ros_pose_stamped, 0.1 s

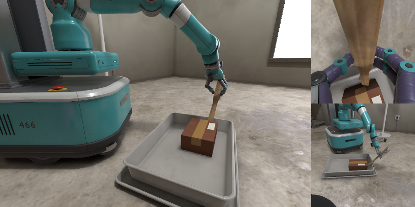R 653 91 173, 35 28 -89, 76 -65 9, 24, tips 0 -19 121, 10 18 123, -10 19 123. Camera 388 -592 333, -4 95 -30, 100 3 -2
pose: {position: {x: 0.6525, y: 0.0906, z: 0.1733}, orientation: {x: -0.879, y: -0.416, z: -0.226, w: 0.053}}
gripper: {position: 0.0237}
thumb: {thumb_x: 0.0000, thumb_y: -0.0194, thumb_z: 0.1212}
index: {index_x: 0.0097, index_y: 0.0182, index_z: 0.1226}
middle: {middle_x: -0.0097, middle_y: 0.0191, middle_z: 0.1227}

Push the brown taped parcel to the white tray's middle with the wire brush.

pose: {position: {x: 0.6502, y: 0.0886, z: 0.1716}, orientation: {x: -0.882, y: -0.414, z: -0.221, w: 0.047}}
gripper: {position: 0.0088}
thumb: {thumb_x: 0.0000, thumb_y: 0.0014, thumb_z: 0.1119}
index: {index_x: 0.0097, index_y: 0.0005, index_z: 0.1159}
middle: {middle_x: -0.0097, middle_y: 0.0003, middle_z: 0.1157}
